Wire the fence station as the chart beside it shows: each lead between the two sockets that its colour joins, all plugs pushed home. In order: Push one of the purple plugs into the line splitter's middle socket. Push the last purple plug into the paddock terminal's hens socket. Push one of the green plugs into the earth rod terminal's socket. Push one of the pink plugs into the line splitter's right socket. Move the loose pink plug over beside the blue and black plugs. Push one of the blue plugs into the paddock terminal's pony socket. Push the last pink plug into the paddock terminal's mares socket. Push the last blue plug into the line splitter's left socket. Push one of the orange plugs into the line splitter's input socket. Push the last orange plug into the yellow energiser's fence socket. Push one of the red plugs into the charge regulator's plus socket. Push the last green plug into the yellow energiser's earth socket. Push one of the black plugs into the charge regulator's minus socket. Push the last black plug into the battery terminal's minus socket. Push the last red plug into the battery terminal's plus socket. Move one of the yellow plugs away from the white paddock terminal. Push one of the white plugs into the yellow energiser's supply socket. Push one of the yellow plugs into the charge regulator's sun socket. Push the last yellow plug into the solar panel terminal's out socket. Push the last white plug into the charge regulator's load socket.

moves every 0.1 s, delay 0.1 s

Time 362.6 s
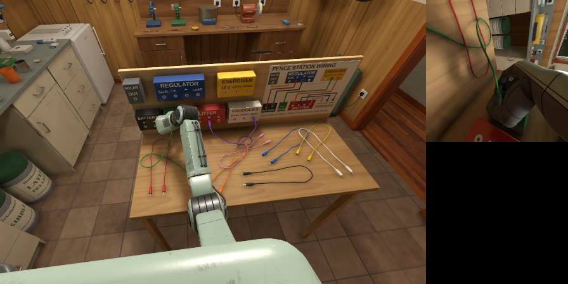C548 R453663424505569573402518490000t524543627i528566630m508554576r487551567e494637306 E583548

R500500500
R500500499
R500500498
Rt503510497i499489494r500501500
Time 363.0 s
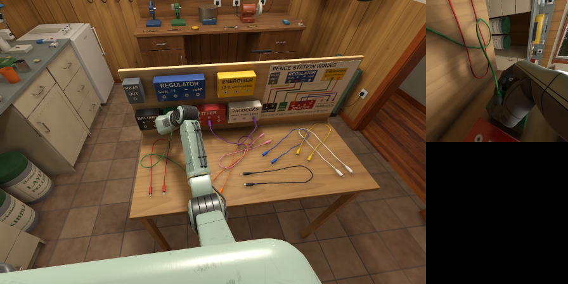C548 R454663423505569573402518490000t524543627i528567630m508554576r487551567e494638306 E583548

Rt503507498i498492495
Rt503509497i499490494
R500499499t502506498i500495497
hold
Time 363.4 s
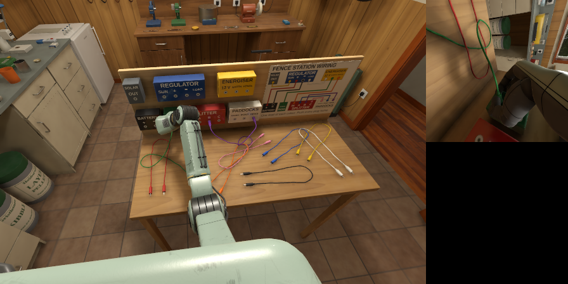C548 R454664423505569572402518490000t524541629i525566630m508554576r487552567e494638306 E583548

R500499499
R500499498
R500499497
R500499497t501508497i501494497
R500499497t501510496i501492496
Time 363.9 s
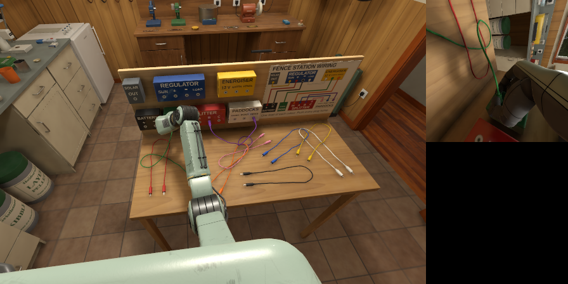C548 R454663422505569572402518490000t524541629i525567630m508554576r487552567e494638305 E583548

Rt502511495i502490495
R500500497t502512493i502489493
Rt502514492i503487492
Rt502513493i503488493
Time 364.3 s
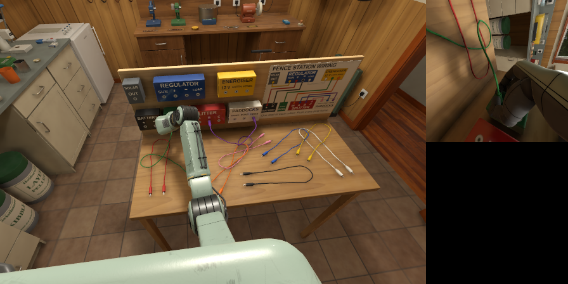C548 R454663422505569572402518490000t524542629i525567630m508554576r487552567e494638305 E583548

R500499497t501506497i500494497
R499499498t500498501i496502500
R498497500i497504501
Rt500497502i499503501
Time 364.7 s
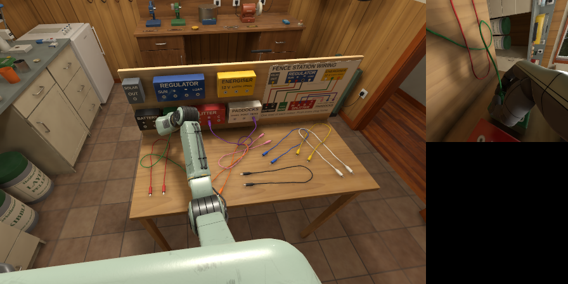C548 R454664422505569572402518490000t524543628i525566630m508554576r487552567e494638305 E583548

Rt500498500i499502500
Rt500498500i499502500
Rt499494501i499507500m500499502r500499502
Rt499491501i499509500m500499507r500498506
